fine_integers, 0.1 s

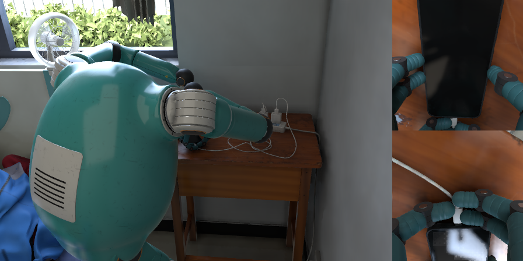R 403 18 745, -1 1 -100, -83 56 1, 1, tips 0 -11 130, 12 3 130, -12 10 131. L 462 101 761, 0 1 -100, 82 -57 -1, 70, tips 0 42 145, 12 -44 146, -12 -44 146. Base. Camera -654 -791 1585, 69 53 -50, 58 -81 -5
40259,1835,74532,14754,-27728,-156,54,0,-1135,12973,1152,301,13008,-1151,957,13144,46192,10096,76088,-27733,-14547,-39,6962,0,4237,14517,1151,-4432,14625,-1152,-4440,14617,0,0,0

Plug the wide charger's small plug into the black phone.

40481,2444,74332,14519,-27868,-291,0,0,508,11822,1152,-714,12255,-1152,-768,12125,45931,9595,75688,-27877,-14561,-3,5486,0,1322,13854,1151,-1639,14229,-1151,-1736,14231,6,-3,3
